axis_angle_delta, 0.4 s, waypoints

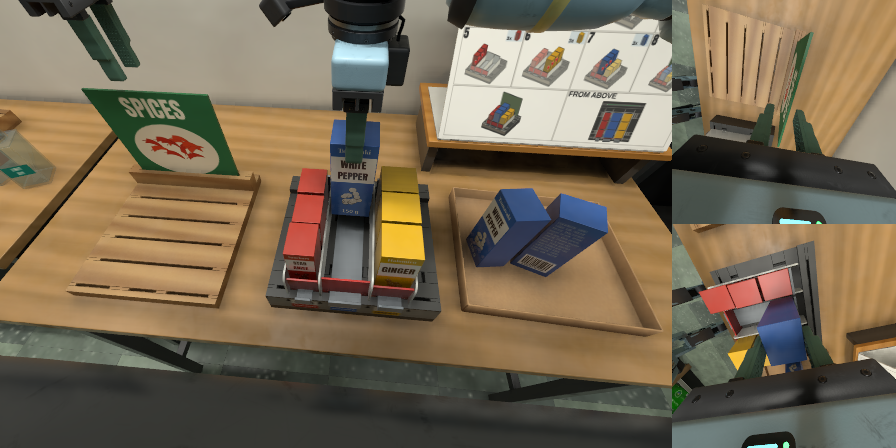R 494 6 1049, 0 0 -100, 100 -1 0, 49. L 574 333 1090, 0 0 -100, 100 0 0, 28. Base. Camera 193 6 1281, 58 5 -81, 8 -100 0

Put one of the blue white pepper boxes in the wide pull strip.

right position: 0.0 0.1 -1.0; rotation: 0.00 0.72 0.69 0.6; gripper: 4.3
left position: 0.0 0.0 0.0
base: 0.0 0.0 0.0
